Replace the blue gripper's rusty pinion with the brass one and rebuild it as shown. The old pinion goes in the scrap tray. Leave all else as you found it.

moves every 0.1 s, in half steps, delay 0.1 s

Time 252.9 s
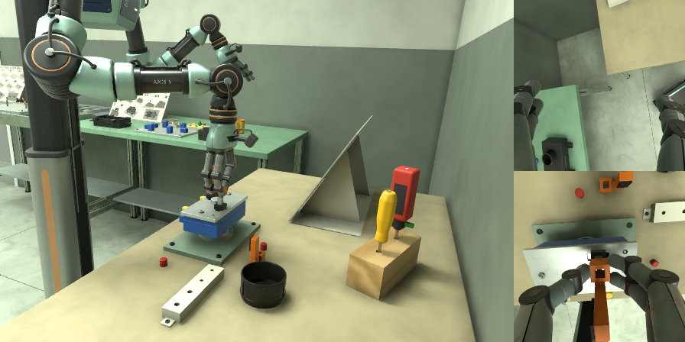C516 R485566447500600498461498408017t500483645i512517647m488518646e408504431 L484517611547588507448533421126t500576645i512426647m488426647e393513608

R499524502
R497512500
R498502499498500499500
hold
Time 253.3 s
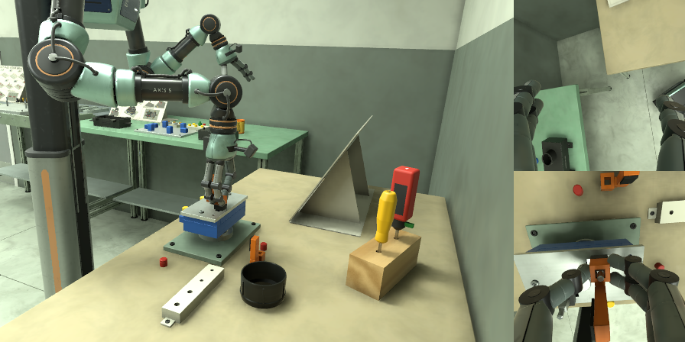C516 R485571447499600498461498408017t500483645i512517647m488518646e408505434 L484517611547588507448533421126t500576645i512426647m488426647e393513608

hold
Rt500508497i500492497m500494498
Rt500503499i500497499m500498499
Rt500499500i500501500m500501500
Rt500498500i500502500m500502500
Rt500497500i500503500m500503500
Rt500496500i500504500m500504500
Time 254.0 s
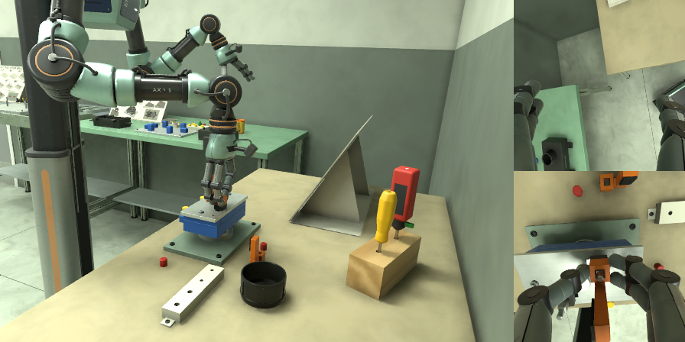C516 R485571447500600498461498408020t500481646i512519647m488519646e407505434 L484517611547588507448533421126t500576645i512426647m488426647e393513608

Rt500495500i500504500m500504500
Rm500502500
hold
hold
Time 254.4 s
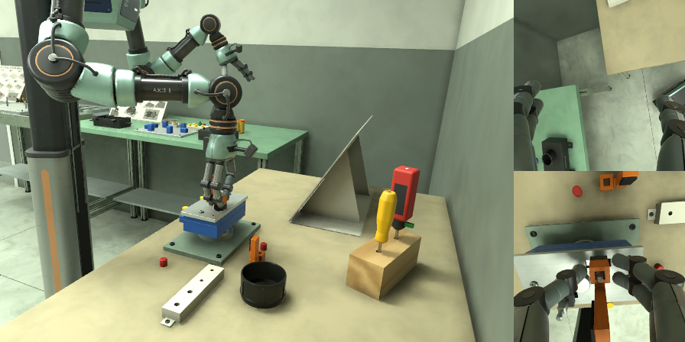C516 R486571447500600498461498408029t500477646i512523647m488523646e407505434 L484517611547588507448533421126t500576645i512426647m488426647e393513608

R497494500
R499478502
R500460500500494500500
R512460491500466500500
